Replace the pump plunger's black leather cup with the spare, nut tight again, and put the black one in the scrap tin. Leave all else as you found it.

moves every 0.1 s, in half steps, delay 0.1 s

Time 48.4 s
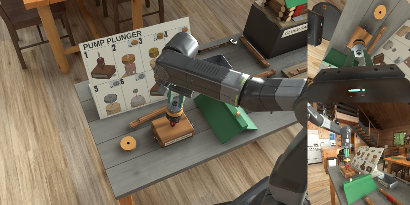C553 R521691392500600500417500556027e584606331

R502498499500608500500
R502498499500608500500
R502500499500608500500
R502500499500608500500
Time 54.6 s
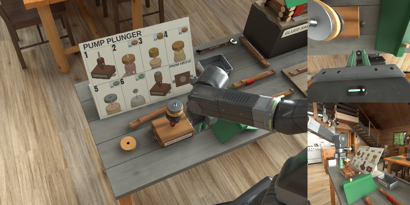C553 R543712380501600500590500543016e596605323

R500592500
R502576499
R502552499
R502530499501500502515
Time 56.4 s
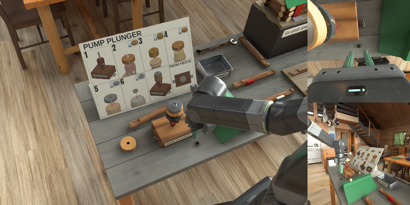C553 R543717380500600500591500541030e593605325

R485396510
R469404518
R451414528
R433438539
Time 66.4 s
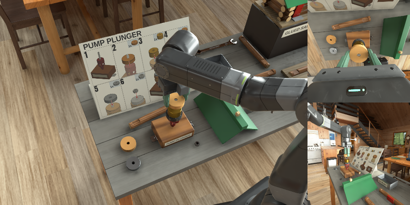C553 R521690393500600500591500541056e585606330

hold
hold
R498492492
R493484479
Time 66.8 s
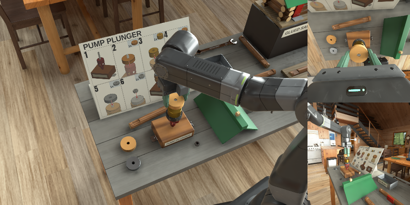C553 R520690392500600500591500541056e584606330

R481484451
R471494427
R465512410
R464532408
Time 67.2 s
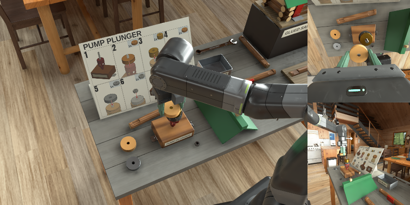C553 R516688381500600501591499541056e587606327

R468556420
R474578437
R483596459
R493606477
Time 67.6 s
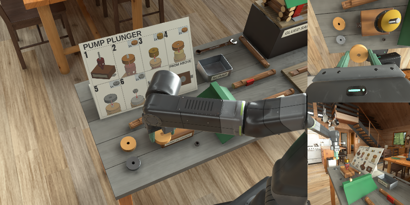C553 R509701365501600501591499541056e585606325

R497610490
R501608497
R503598501
R503582501
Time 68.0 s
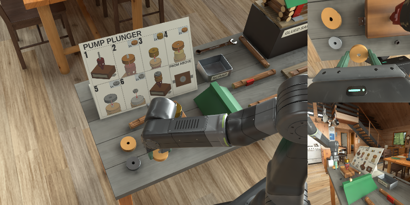C553 R508725363501600500591499541056e573609327

R502556499
R502534499500500500515
R503514501
R503504501
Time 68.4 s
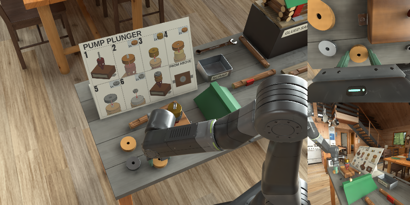C553 R508736363501600500591499541056e564611330

hold
hold
hold
R500486500
R500470500
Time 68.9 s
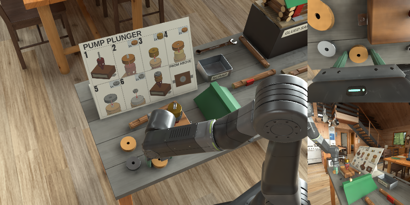C553 R508736363501600500591499541071e564612330

R502444499
R502422499500500500490
R503402501
R504396503
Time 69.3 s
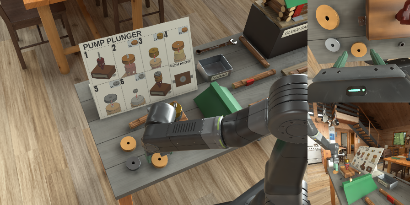C553 R508725363500600500591500541071e571609328

R505394509
R508396520
R518404538
R524416555
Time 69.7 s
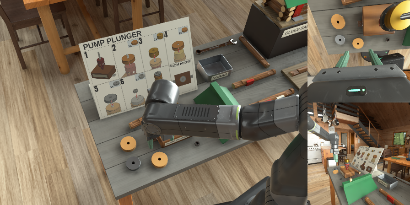C553 R509703365500600500591500541061e583606325

R532438576500500500500
R537460589
R540488594
R540512590
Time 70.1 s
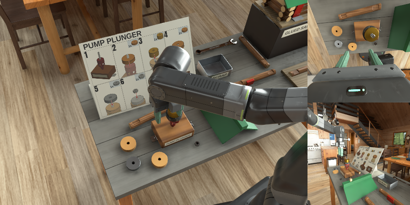C553 R515689380500600500591500541061e587606327

R526546559
R511570521
R501564502
R501540497
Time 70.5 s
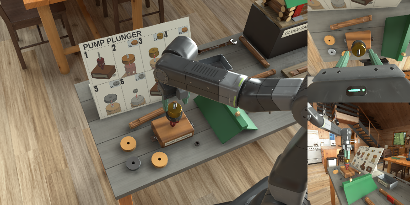C553 R521697393500600499591500541061e583607332

R501518497
hold
hold
R502500499500500500470
hold
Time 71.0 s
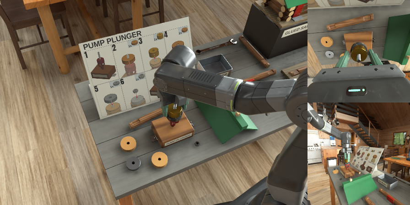C553 R521702392500600500591500541061e581607333

hold
hold
hold
hold
R500486500
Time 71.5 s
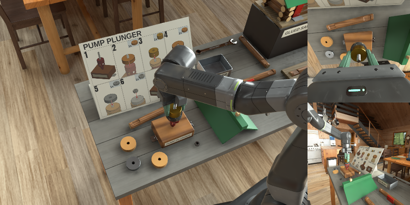C553 R521703392500600500591500541047e581607333

R500470500
R502448499
R502434499
R502440499
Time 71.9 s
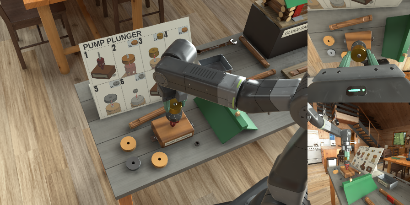C553 R520695393500600500591500541047e583607332

R502460499
R502480499
hold
hold
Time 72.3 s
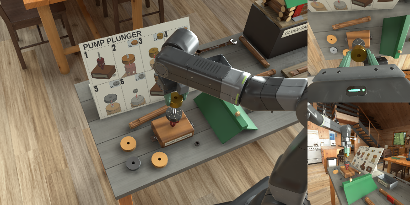C553 R521688392500600500591500541047e585606330

hold
R503490494
R507482483
R515484459
R525494435
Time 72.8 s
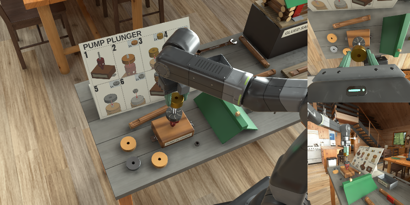C553 R521686390500600500591500541047e586606329

R530518424
R528544424
R522570439
R515586459
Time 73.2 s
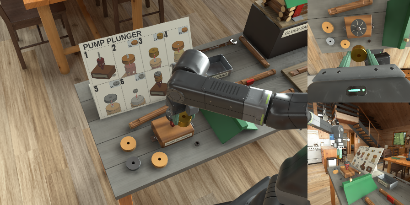C553 R527693374500600500591499541047e596605322

R509596478
R504600491
R503600496
R502596499
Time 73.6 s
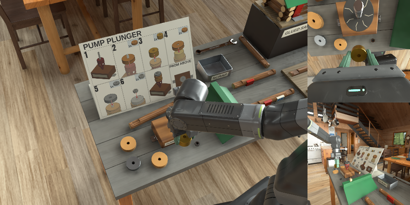C553 R528715370501600500591499541047e592605324

R502584499
R502570499
R502548499
R503530501501500502514
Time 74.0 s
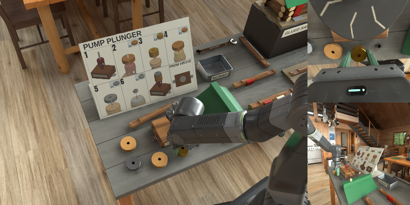C553 R529732370501600500591499541047e580607329

hold
R502500499
hold
hold
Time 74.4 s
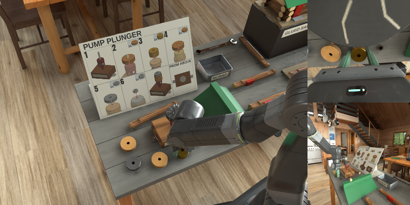C553 R529735370500600500591500541059e577608330

hold
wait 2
R500488500
R500472500
R503448501
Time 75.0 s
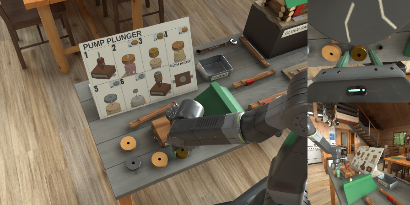C553 R528733370500600500591500541061e578608330

R503426501500500500508
R500408500
R498398501
R497394508499502498500
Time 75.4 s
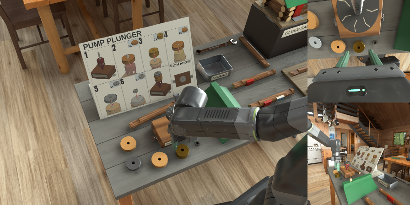C553 R528716370500600500591500541061e588606325

R495396516499504498500
R490404532500504500500
R485416549500504500500
R476440571499506498500
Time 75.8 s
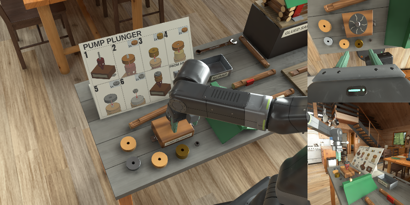C553 R527695375500600500592500539066e596605322

R469468584
R473516575500504500500
R485556553
R493576526
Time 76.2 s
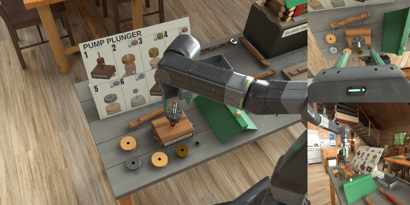C553 R521692390500600500594500535069e587606329

R497578508
R500560500
R502536499
R502516499
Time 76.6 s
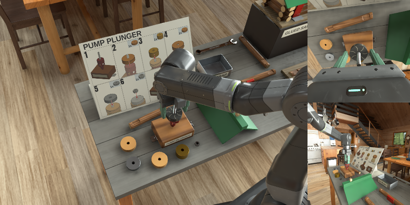C553 R520707393500600500594500535069e580608334

hold
hold
R502498499500500500472
hold
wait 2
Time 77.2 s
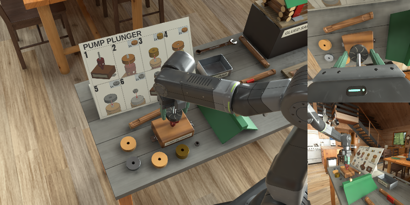C553 R521708393500600500594500535069e579608334

hold
hold
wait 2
R502490499
R502476499
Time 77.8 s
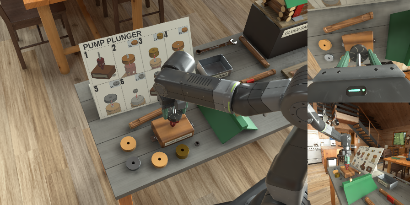C553 R521708393500600500594500535056e579608334

R502458499
R500446500
R502440499
R502442499
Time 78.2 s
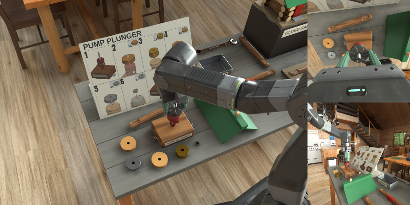C553 R521698393500600500594500535056e582607332

R502454499
R502470499
R500484500
hold
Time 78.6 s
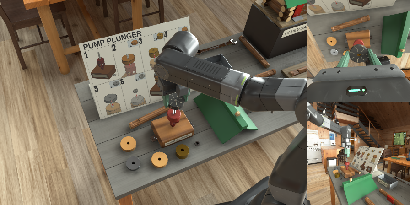C553 R521690393500600500594500535056e585606330

hold
hold
R508492507
R515486519
R530484545
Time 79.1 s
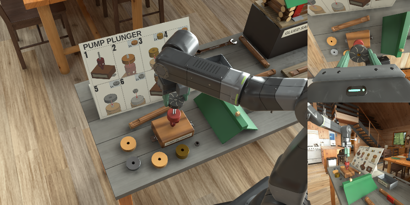C553 R521689393500600500594500535056e585606331

R545488569
R555492584
R559496591
R560500595
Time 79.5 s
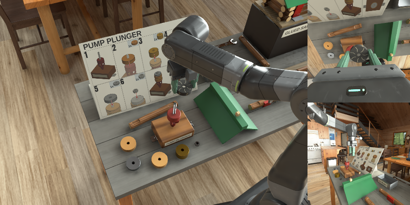C553 R529687406500600499594500535056e584607335

R562502594
R562504594
R562508594
R562512594
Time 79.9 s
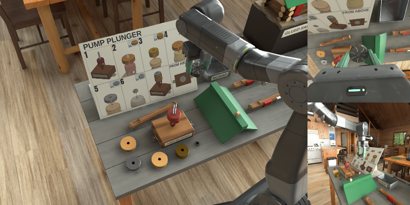C553 R542687427500600499594500535056e582610346

R561516592
R559522591
R558528590
R556538586
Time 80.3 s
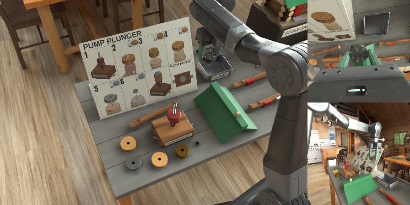C553 R555691447500600499594500535056e580615360

R553550581
R545568569
R537582553
R521588532
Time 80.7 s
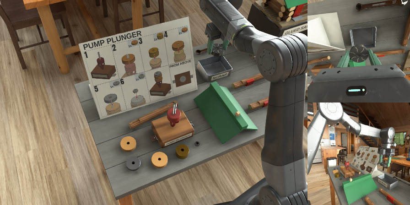C553 R567702465500600499594500535056e581623376

R509586513
R503564501
R501540497
R500516496
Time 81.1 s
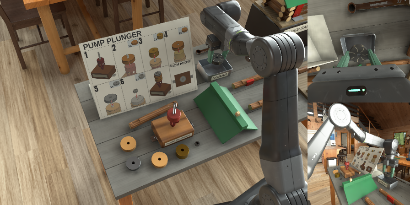C553 R570720470500600500594500535056e580628384

hold
R499498498
hold
hold
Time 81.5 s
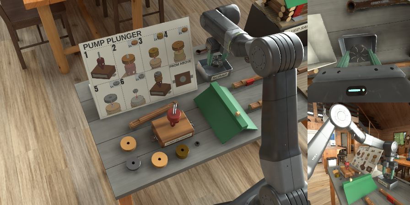C553 R570722470500600500594500535056e580629384

hold
R498496496
hold
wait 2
R499510498
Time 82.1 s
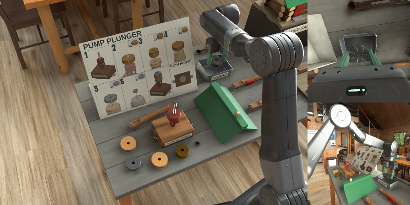C553 R569722470500600500594500535056e580629384

R496526497
R496546497
R499556498
R501548497
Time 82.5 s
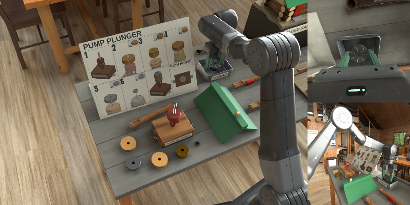C553 R569729470500600500594500535056e579630386

R501530497500500500514
R501514497500500500508
hold
hold
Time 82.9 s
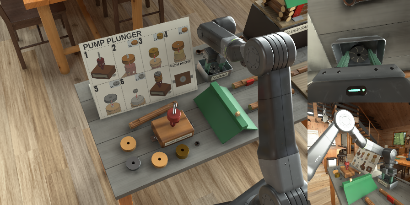C553 R569735470500600500594500535056e578633389

hold
hold
hold
hold
R499486498
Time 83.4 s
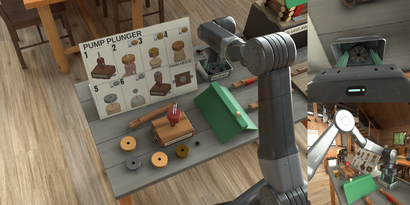C553 R569735470500600500594500535064e578633389

R499470498
R501442497
R500420496500500500509
R494404492
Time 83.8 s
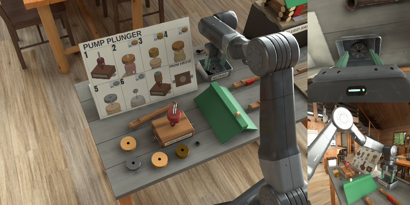C553 R569727470500600500594500535064e579631386

R485402485
R466412466
R448430444
R435450430
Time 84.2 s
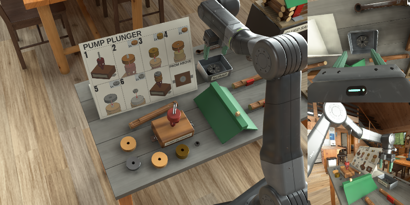C553 R564707465500600500594500535073e580624378

R429464424
R426476423
R425482421
R425488421
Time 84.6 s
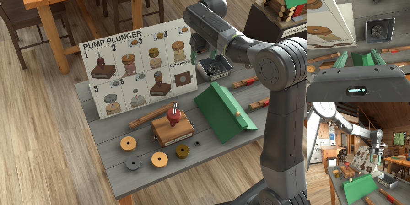C553 R549700449500600500594500535073e577618365

R427492421
R427496421
R425496421
R425498421
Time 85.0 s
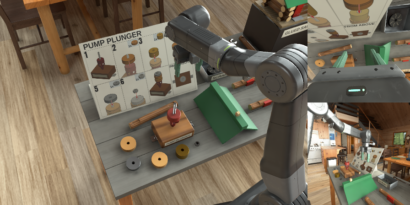C553 R532699432501600500594499535073e574614355

R425502421
R425504420
R425506421
R427508421
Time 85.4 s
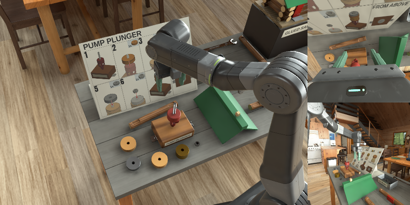C553 R516700415501600500594499535073e571613347

R428512422
R428514422
R428520422
R429528424
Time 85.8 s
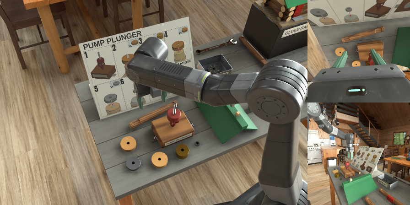C553 R500703399501600500594499535073e566613341

R431536428
R435546432
R444558439
R458570454
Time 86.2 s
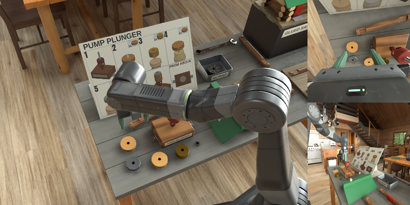C553 R485712383501600500594499535073e557615338

R475572470
R491558487
R500536496
R503516501
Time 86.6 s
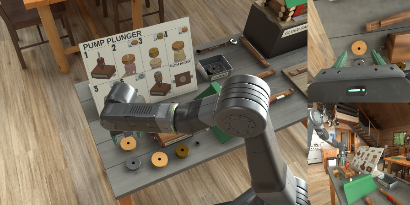C553 R480726378501600500594499535073e549620337

hold
hold
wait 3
R504498500
hold
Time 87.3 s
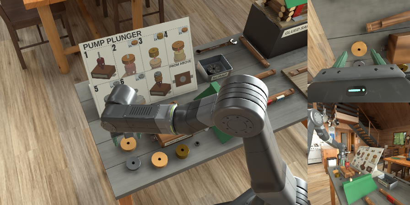C553 R480727378500600500594500535073e548620338

R504498500
hold
hold
R503506501
R503514501
